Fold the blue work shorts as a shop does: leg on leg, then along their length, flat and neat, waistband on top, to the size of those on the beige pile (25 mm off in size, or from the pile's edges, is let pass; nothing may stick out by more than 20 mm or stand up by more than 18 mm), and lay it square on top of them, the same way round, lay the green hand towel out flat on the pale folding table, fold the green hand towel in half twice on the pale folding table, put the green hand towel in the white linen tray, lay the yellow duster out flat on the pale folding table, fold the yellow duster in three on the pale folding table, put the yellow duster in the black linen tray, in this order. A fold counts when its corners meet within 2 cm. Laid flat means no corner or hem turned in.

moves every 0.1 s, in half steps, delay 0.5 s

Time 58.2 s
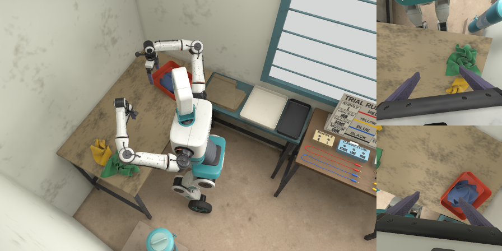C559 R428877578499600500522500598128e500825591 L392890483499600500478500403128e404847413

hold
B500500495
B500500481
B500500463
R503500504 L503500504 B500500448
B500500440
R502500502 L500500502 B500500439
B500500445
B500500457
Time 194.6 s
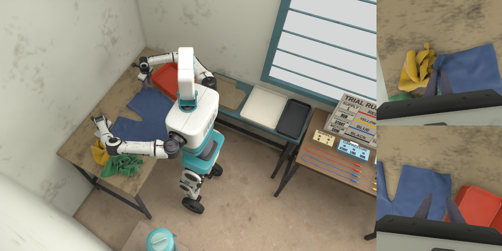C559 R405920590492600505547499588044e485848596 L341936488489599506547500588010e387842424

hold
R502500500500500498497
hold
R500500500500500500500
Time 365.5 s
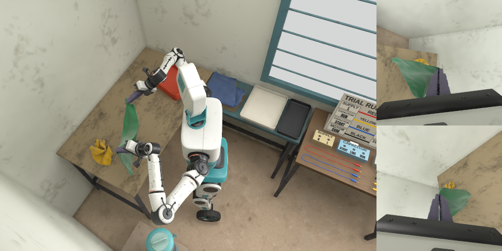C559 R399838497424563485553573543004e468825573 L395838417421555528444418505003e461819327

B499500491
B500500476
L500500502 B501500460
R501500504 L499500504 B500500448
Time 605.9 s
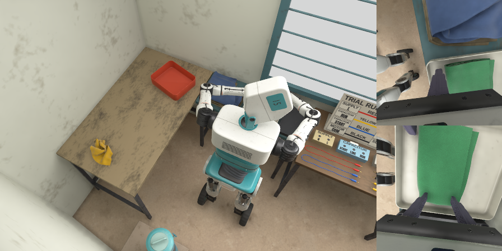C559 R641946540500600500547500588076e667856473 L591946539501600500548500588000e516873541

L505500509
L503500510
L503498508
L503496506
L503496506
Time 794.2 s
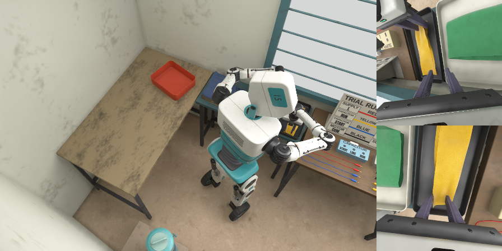C559 R662949505505600498589495454040e679860437 L662924556536591482420540544040e563873573

hold
R498506498500500500503
hold
R498508498500500500503
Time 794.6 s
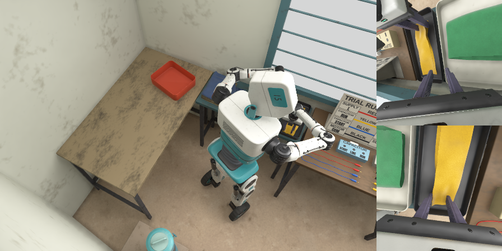C559 R662949505504600498588495453044e679860437 L662924557536591482420540544040e563873573

hold
hold
hold
hold
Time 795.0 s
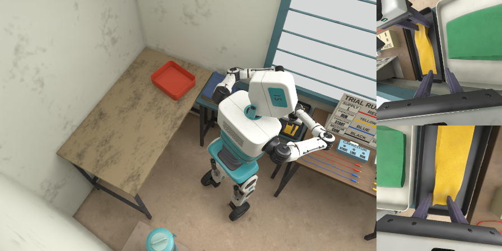C559 R661949505504600498588495454049e679860437 L662924557536591482420540544040e563873573

R500506498
hold
hold
R500500498
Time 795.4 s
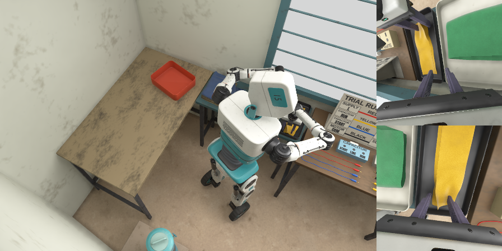C559 R661949505505600498588495454052e679860437 L662924557536591482420540544040e563873573

R500492498
R500486498
R500480500500500502504
R498474500
R496472501500500500508e504480499
R494470499
R491470497498500498503
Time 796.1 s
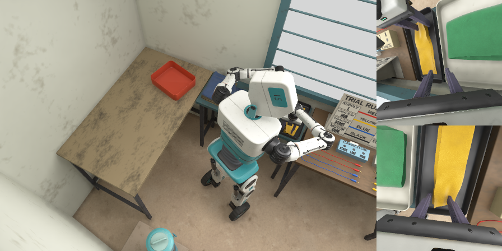C559 R661948505504600498588495454052e679860437 L662924557536591482420540544040e563873573

R493474495494500489500
R491476493489500479503
R487476492486500474500
R481474493486500472504
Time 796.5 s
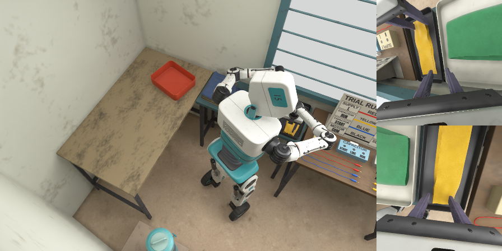C559 R660942505504600499589496454060e680856436 L662924557536591482420540544040e563873573

R476476491486500474500
R477478493486500476500
R485488496491500483500
R496496499
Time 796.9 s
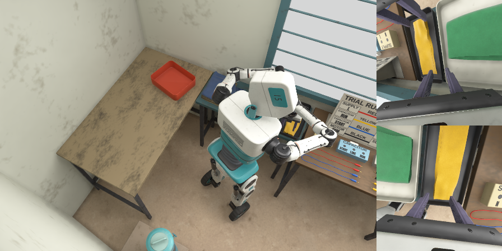C559 R658936504514599493587484454066e678852443 L662924557536591482420540544040e563873573

hold
hold
R510506501503500508486
R522510499506500515472
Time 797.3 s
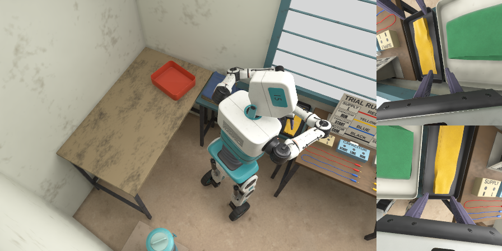C559 R654931502533593484583463457070e672849454 L662924557536591482420540544040e563873573

R526512496509500519500
R522514499509500519460e524502456
R518516499509500517460
R516514500509500517468
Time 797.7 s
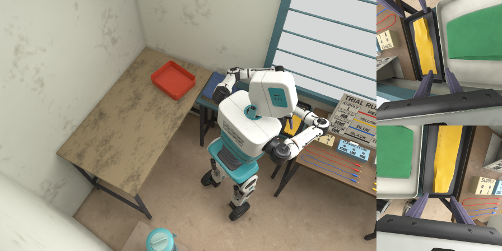C559 R654931502533593484582463457070e673850452 L662924557536591482420540544040e563873573

R514516500511500517500
R512518500511500517484
R506518499509500517500
R502518502509500517500
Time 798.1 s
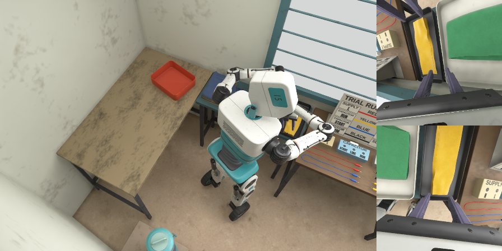C559 R659934502521597489586477455037e678851443 L662924557536591482420540544040e563873573

R502520502
R502524498
R502524498
R502522500
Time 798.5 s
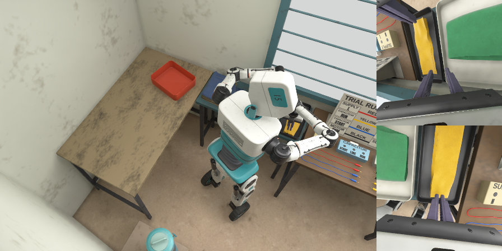C559 R662938502508600496588491454000e681854434 L662924557536591482420540544040e563873573

R502518500
R500516500
R500514500
R500514500
